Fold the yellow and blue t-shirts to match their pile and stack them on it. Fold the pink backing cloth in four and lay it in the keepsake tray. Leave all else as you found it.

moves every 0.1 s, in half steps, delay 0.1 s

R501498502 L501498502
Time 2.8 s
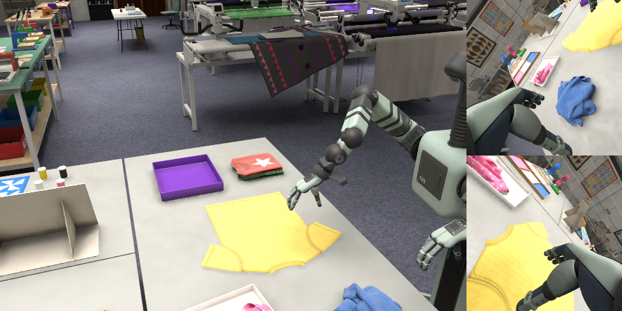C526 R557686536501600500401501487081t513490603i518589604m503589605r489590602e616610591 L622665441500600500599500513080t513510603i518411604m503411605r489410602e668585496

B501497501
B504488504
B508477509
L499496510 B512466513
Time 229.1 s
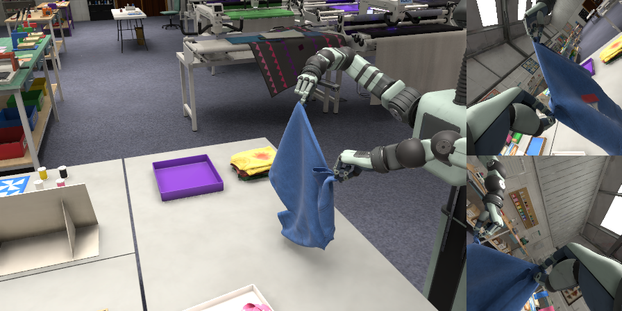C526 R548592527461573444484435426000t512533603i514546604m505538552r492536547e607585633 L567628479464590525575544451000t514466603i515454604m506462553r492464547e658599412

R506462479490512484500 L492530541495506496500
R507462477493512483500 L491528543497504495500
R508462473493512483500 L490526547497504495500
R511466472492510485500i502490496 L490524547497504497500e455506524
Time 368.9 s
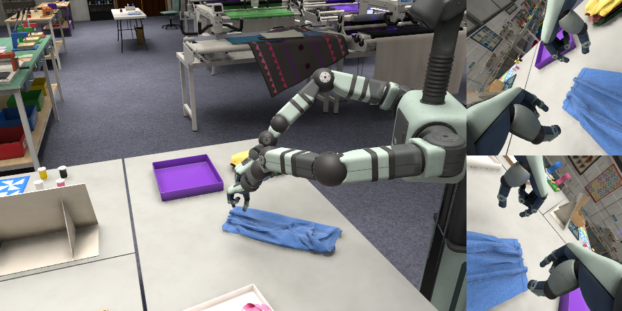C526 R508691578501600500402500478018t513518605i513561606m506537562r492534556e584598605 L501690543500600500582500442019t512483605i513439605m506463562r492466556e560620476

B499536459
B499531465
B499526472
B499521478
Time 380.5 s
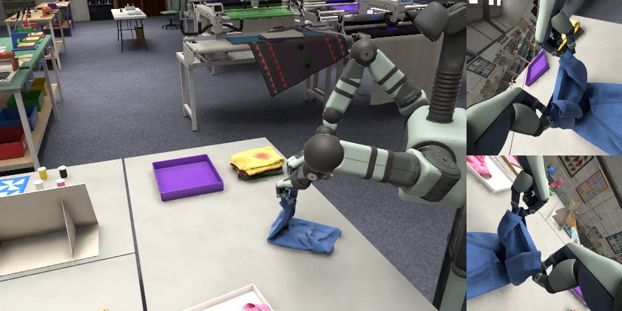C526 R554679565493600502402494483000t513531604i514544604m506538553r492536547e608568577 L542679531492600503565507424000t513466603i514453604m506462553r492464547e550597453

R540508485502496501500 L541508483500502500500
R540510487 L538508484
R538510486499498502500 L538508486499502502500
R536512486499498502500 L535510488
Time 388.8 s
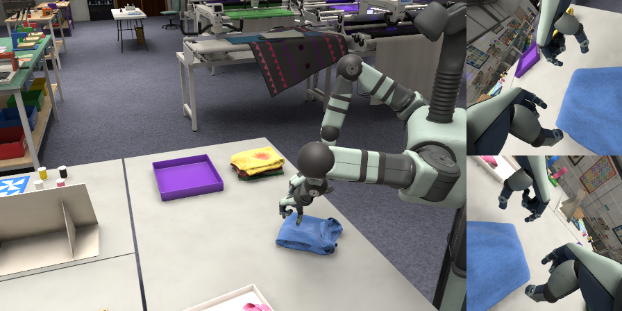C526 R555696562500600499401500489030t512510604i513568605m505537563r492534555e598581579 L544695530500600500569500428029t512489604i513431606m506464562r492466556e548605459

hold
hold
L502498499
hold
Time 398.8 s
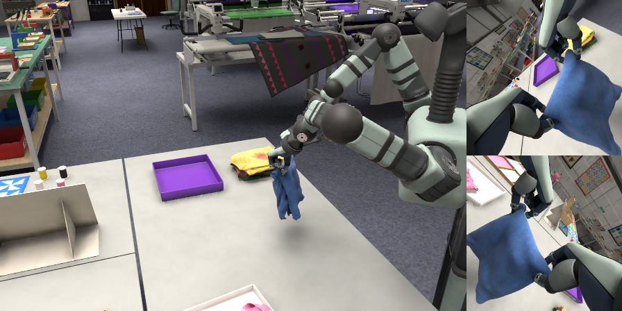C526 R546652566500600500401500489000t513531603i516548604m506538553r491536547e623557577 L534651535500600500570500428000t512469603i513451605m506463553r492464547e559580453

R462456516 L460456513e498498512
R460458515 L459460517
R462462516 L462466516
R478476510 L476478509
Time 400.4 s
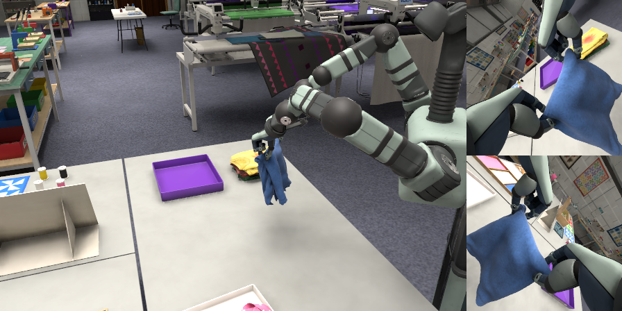C526 R535641570500600500401500489000t513531603i516548604m506538553r491536547e622557577 L522640539500600500570500428000t512469603i513451605m506463553r492464547e560578457

hold
hold
hold
hold
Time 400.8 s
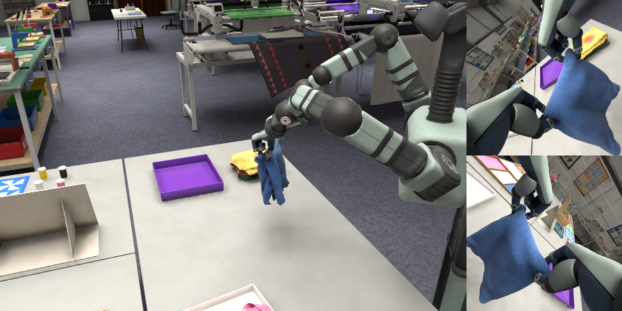C526 R535641570500600500401500489000t513531603i516548604m506538553r491536547e622557577 L522640539500600500570500428000t512469603i513451605m506463553r492464547e560578457

hold
B500498501
B501493503
B501488506
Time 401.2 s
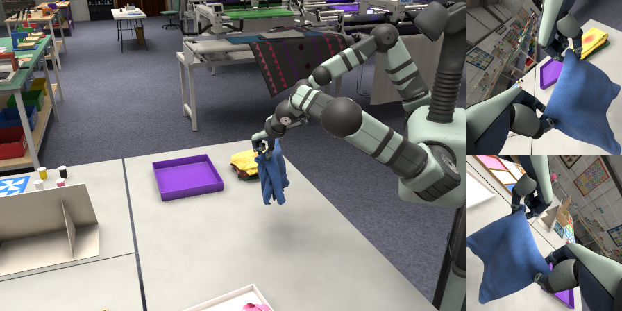C526 R535641570500600500401500489000t513531603i516548604m506538553r491536547e622557578 L522640538500600500570500428000t512469603i513451605m506463553r492464547e560578457

B501483508
B502478510
B503472513
B503468515
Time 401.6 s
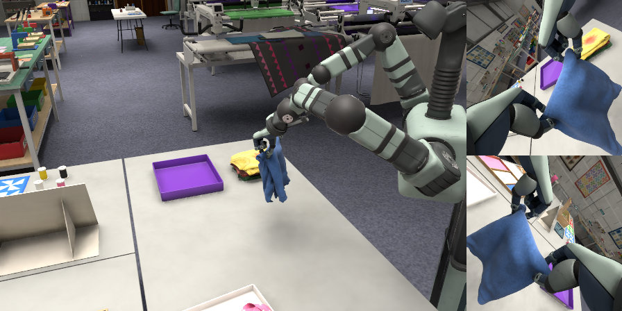C526 R535641574500600500401500487000t513531603i516548604m506538553r491536547e622557584 L524640543500600500572500430000t512469603i513451605m506463553r492464547e563578462

B503464518
B504460520
B504455521
B505451523
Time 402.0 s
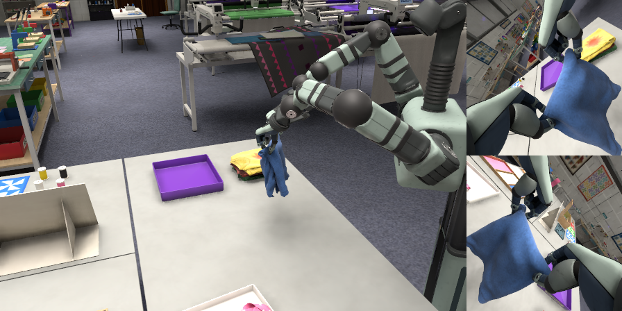C526 R536641583500600500402500481000t513531603i516548604m506538553r491536547e622557597 L526640551500600500576500434000t512469603i513451605m506463553r492464547e570578472

B505448525
B506444527
B506441528
B506439529
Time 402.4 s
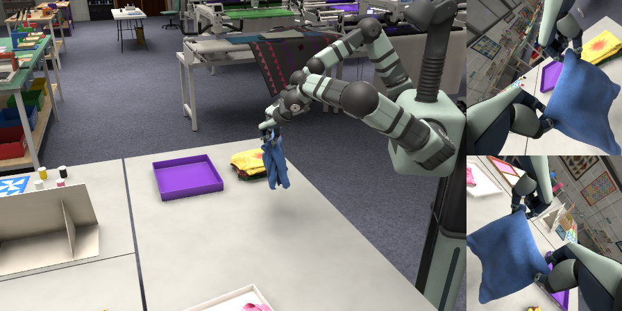C526 R536641597500600500404500473000t514531603i516548604m506538553r491536547e621557616 L529640564500600500580500441000t512469603i513451605m506463553r492464547e578578488

B506437530
B507434532
B508432533
B508431533
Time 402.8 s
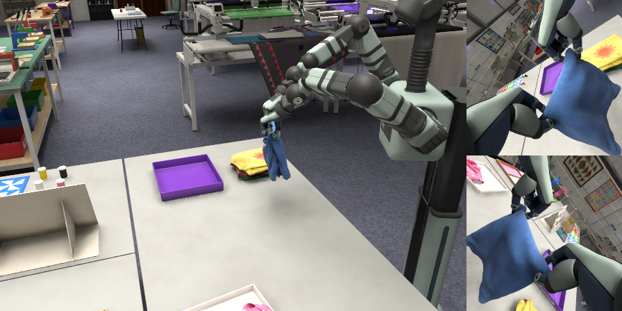C526 R536641613500600500407500464000t514531603i516548604m506538553r491536547e618557640 L532640580500600500586500449000t511469603i513451605m506463553r492464547e587578508

B507430533
B507430533
B508430534
B508430534
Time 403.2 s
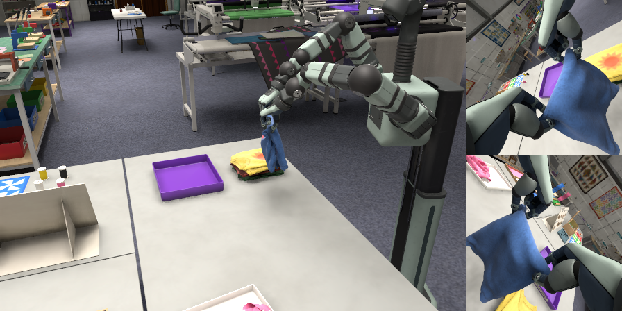C526 R533641631500600500411500455000t514531603i516548604m506538553r491536547e612557665 L532640597500600500591500458000t511469603i513451605m506463553r492464547e595578531

B507431533
B507432532
B507433532
B507434532
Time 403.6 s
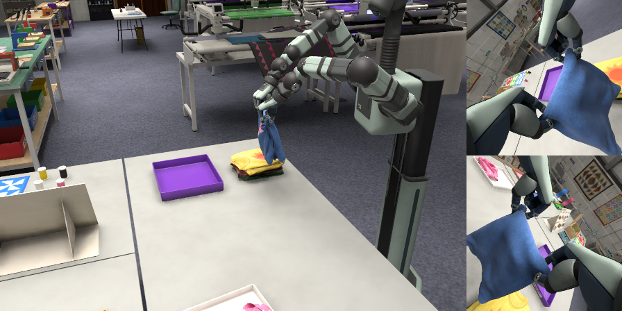C526 R528641647500600500416500446000t514531603i516548604m506538553r491536547e603557690 L531640614500600500594500467000t511469603i513451605m506463553r492464547e600578554

B507436531
B507439529
B506442528
B506445526
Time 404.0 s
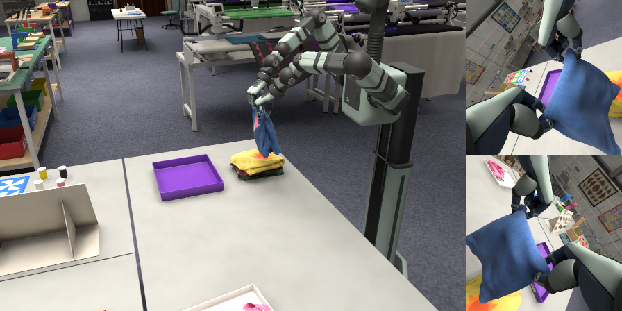C526 R522641662501600500421500439000t514531603i516548604m506538553r491536547e593557712 L528640629500600500597500476000t510469603i513451605m506463553r492464547e603578576

Lt504486495 B505448525
B505452523
B504455521
B504460519
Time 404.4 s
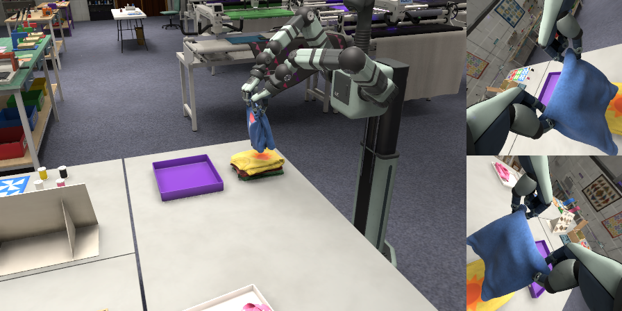C526 R516641673501600500426500433000t514531603i516548604m506538553r491536547e583557729 L525640641500600500599500483000t510469603i513451605m506463553r492464547e603578595

B503464517
R502498499 B503469515
B502474513
B502479511
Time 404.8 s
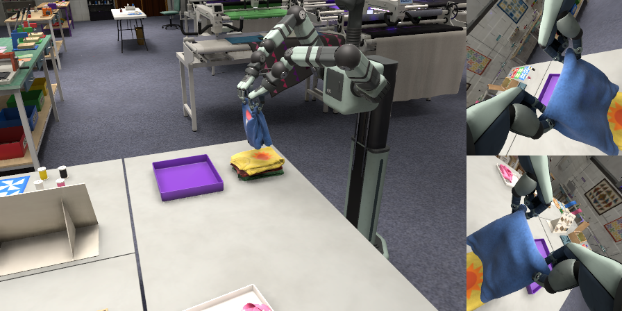C526 R512641681501600500429500429000t514531603i516548604m506538553r491536547e576557740 L522640649500600500599500488000t510469603i513451605m506463553r492464547e603578607

B501484508
B501488505
B501494503
hold
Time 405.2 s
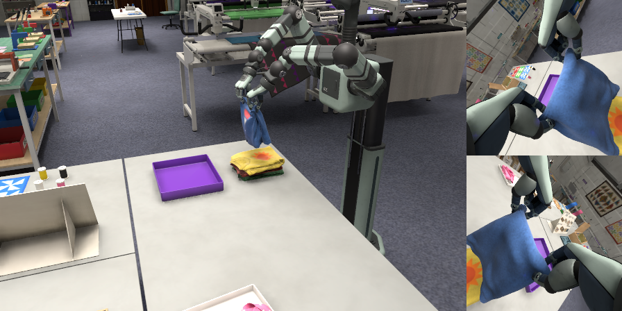C526 R510641684501600500431500428000t514531603i516548604m506538553r491536547e572557746 L521640652500600500600500490000t510469603i513451605m506463553r492464547e602578613

hold
hold
hold
hold
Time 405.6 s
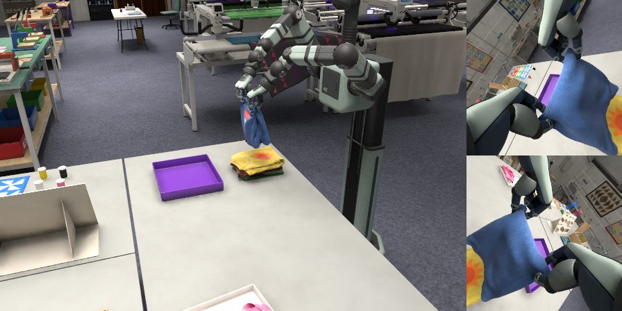C526 R510641683501600500431500428000t514531603i516548604m506538553r491536547e572557746 L521640651500600500600500490000t510469603i513451605m506463553r492464547e602578613

hold
hold
hold
hold
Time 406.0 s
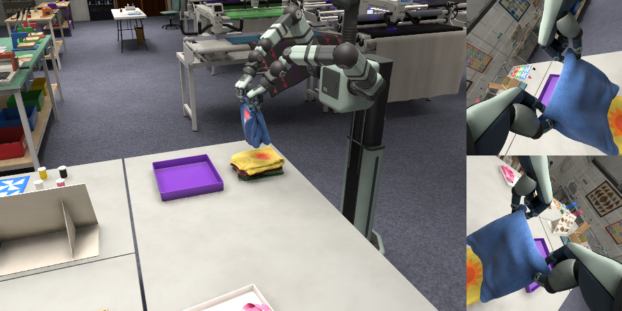C526 R510641683501600500431500428000t514531603i516548604m506538553r491536547e572557746 L521640652500600500600500490000t510469603i513451605m506463553r492464547e602578613

hold
hold
hold
hold
hold
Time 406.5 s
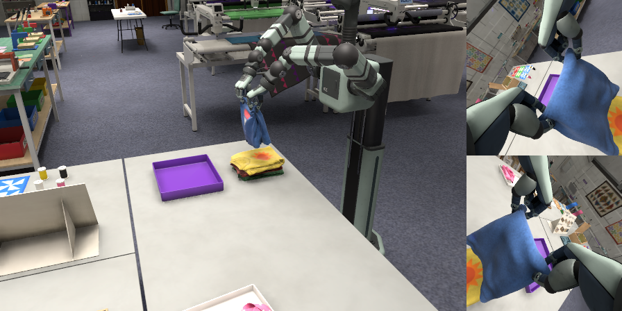C526 R510641683501600500431500428000t514531603i516548604m506538553r491536547e572557746 L521640652500600500600500490000t510469603i513451605m506463553r492464547e602578613

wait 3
R487508496498500506500 L487506496498500506500
R470516489496500513500 L469516491496500513500
R462522486495498515500 L464522489493498515500
R464522489493498515500 L466522489493498515500
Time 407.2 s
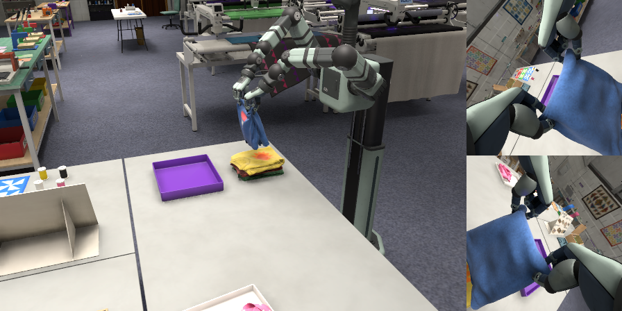C526 R506643681494600498431495428000t514532603i516548604m506538553r491536547e570559744 L516643650494600498599506491000t510469603i513451605m506463553r492464547e601579613

R469520493493498515500 L469522491495498515500
R473522494495498515500 L473520492495500515500
R475524492496500511500t500513495 L478522491496500511500
R475526492495500509500 L478524491497500510500
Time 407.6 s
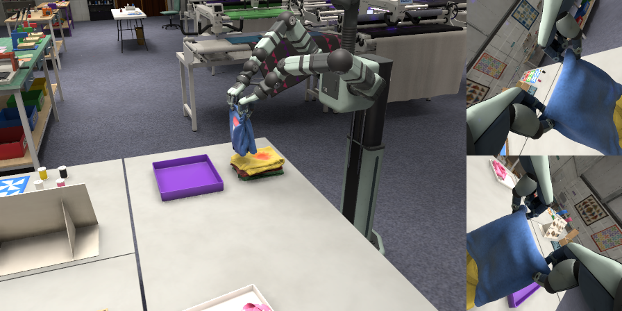C526 R498649679484599494433485427000t514532603i516548604m506538553r491536547e565563741 L509648648484599494598516491000t510469603i513451605m506463553r492464547e598583613

R475526492495500509500 L478526491497500510500
R477528493497500510500 L478528491497500510500
R481528494497500510500 L480528492497500510500
R485526495497500510500 L485524493497500510500
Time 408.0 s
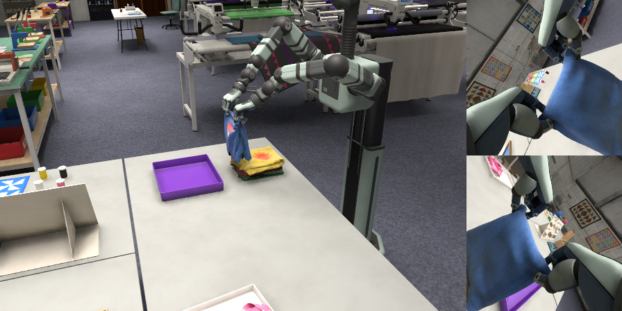C526 R492655677478597492435479427000t514532603i516548604m506538553r491536547e560568738 L503654645477597492597522490000t510469603i513451605m506463553r492464547e595587613

R492514500 L492514498
hold
R503498503
hold
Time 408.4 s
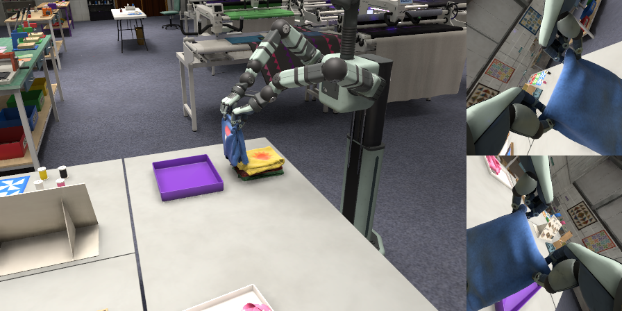C526 R490658676475596491435476428000t514532603i516548604m506538553r491536547e557571736 L501657644474596491596525490000t510469603i513451605m506463553r492464547e593590613

hold
hold
L502500501
hold
